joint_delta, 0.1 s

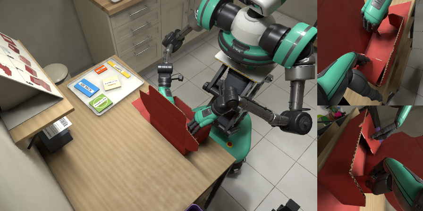R joints 27 36 -29 116 45 -54 -42, 532 -89 872, 56 -1 -83, 28 95 17, 0, tips 15 39 123, 20 52 125, 4 51 125, -12 52 120, -28 49 109. L joints 45 34 -35 118 50 -94 9, 459 100 909, -11 12 -99, -74 65 16, 96, tips 15 10 123, 21 -103 125, 4 -104 125, -12 -105 121, -28 -102 104. Torso joints 233. Base. Camera 965 363 1785, -41 -44 -80, -71 70 -3

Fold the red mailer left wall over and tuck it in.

R501497494488504501495500t504520492i499476487m500496498r500500500l500500500 L507515513451579531351500t500500500i500500500m500500500r498502501l500500500 B500500500
